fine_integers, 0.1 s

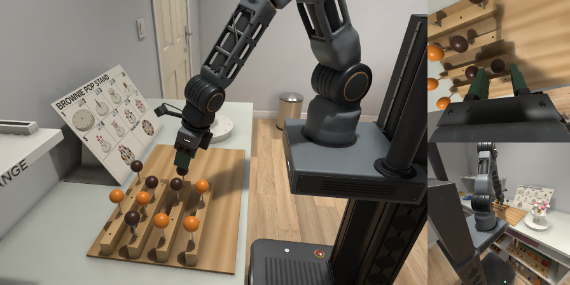R 458 179 143, 31 -3 -95, -12 -99 -1, 43. Base. Camera 295 760 539, 13 -85 -50, -99 -14 -1
45788,17854,14319,30841,-1837,4947,4250,0,0,0

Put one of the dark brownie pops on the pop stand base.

45764,18001,12211,30842,-1832,4947,4250,3,0,3
